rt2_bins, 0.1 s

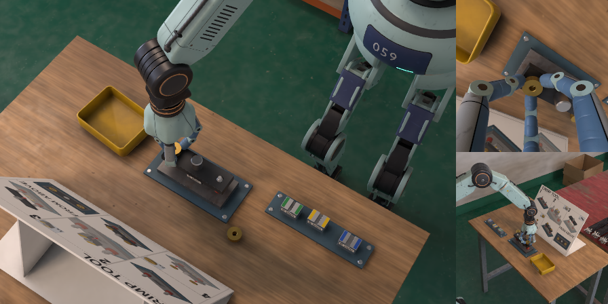R 507 -249 76, 0 0 -100, -3 100 0, 23, tips 0 -19 146, 17 11 146, -17 8 146. Base. Camera 996 180 1191, -42 -26 -87, -54 84 1

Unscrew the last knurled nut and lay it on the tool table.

0 128 128 128 128 128 169 242 128 127 129 129 129 129 128 129 129 128 128 128
